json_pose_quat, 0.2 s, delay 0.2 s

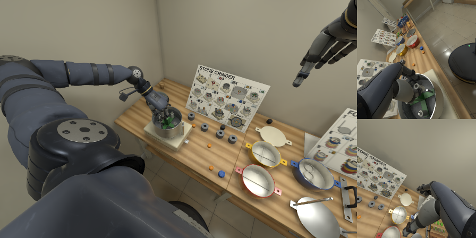R 549 3 517, 0 0 -100, 100 0 0, 96, tips 15 -12 123, 21 106 124, 4 106 125, -13 107 122, -28 104 102. L 365 384 202, 0 0 -100, -25 97 0, 6, tips 15 -36 124, 24 -55 125, 6 -60 125, -10 -43 56, -22 -42 50. Base. Head 40 52. Camera 108 49 709, 48 40 -78, 64 -77 0
{"right": {"position": [0.549, 0.003, 0.517], "rotation": [0.000, 0.707, 0.707, 0.000], "gripper": 0.096, "thumb": [0.015, -0.012, 0.123], "index": [0.021, 0.106, 0.124], "middle": [0.004, 0.106, 0.125], "ring": [-0.013, 0.107, 0.122], "little": [-0.028, 0.104, 0.102]}, "left": {"position": [0.365, 0.384, 0.202], "rotation": [0.000, -0.124, 0.992, -0.001], "gripper": 0.006, "thumb": [0.015, -0.036, 0.124], "index": [0.024, -0.055, 0.125], "middle": [0.006, -0.060, 0.125], "ring": [-0.010, -0.043, 0.056], "little": [-0.022, -0.042, 0.050]}, "base": [0.000, 0.000, 0.000], "head": [0.698, 0.900]}

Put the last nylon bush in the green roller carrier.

{"right": {"position": [0.550, 0.003, 0.517]}, "left": {"position": [0.365, 0.384, 0.195], "rotation": [0.000, -0.124, 0.992, 0.001], "gripper": 0.000, "thumb": [0.016, -0.045, 0.121], "index": [0.023, -0.053, 0.124], "middle": [0.006, -0.053, 0.123], "ring": [-0.010, -0.042, 0.056], "little": [-0.021, -0.041, 0.051]}, "head": [0.697, 0.900]}
